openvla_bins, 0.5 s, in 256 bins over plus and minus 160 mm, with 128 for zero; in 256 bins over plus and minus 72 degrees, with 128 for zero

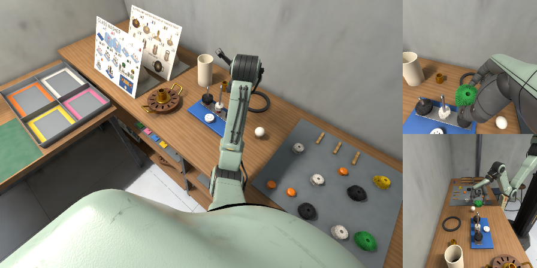R 138 -198 770, -28 26 93, 77 -52 37, 32, tips 20 21 149, 20 89 150, 8 54 76, -13 51 67. Base. Camera 767, 0 -57 -82

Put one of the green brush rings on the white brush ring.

94 100 152 128 128 127 37 128 128 128 128 128 128 128 128 128 128 128 128 128 128 128
